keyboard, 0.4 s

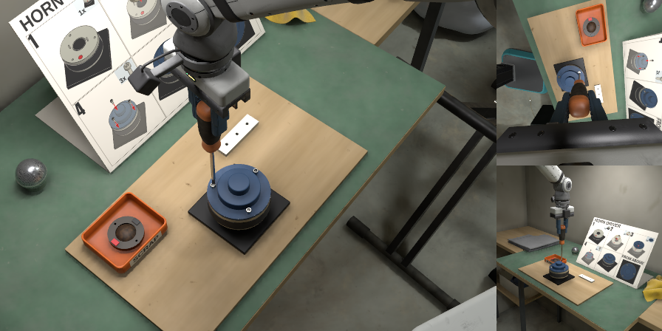R -48 760 558, 0 100 0, -68 0 73, 29. Camera 1014, 1 84 54, 100 -1 0

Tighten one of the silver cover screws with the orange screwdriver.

> a1 w1 q49 x29
